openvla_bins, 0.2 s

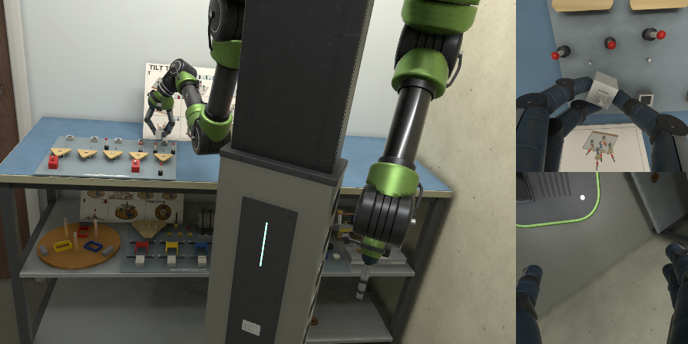R 302 295 1242, -4 81 59, 37 -53 76, 126, tips 0 -75 146, 12 74 147, -12 74 147. L -357 -148 1602, -12 91 40, -99 -10 -7, 11, tips 0 17 145, 12 -18 146, -12 -5 145. Base. Camera 1509, 12 -90 -42

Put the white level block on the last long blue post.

128 128 128 128 128 128 255 128 128 128 128 128 128 128 128 128 163 119 131 123 145 136 0 128 127 127 128 130 127 128 130 127 128 128 128
